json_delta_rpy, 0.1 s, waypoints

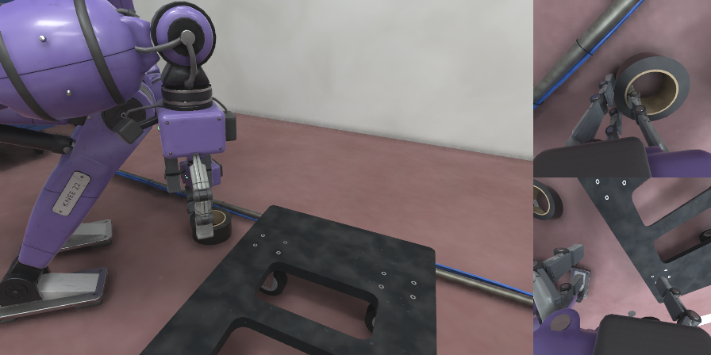R 299 -285 285, 0 0 -100, 0 -100 0, 128. L 355 70 39, 0 0 -100, 30 -95 0, 16. Camera 253 -706 555, 31 83 -45, 94 -34 3

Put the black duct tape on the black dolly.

{"right": {"position": {"x": -0.1, "y": 0.0, "z": 0.1}}, "left": {"position": {"x": 0.0, "y": 0.0, "z": 40.0}, "rotation": {"roll": -0.1, "pitch": 0.0, "yaw": 0.4}, "grip": 0.00}}
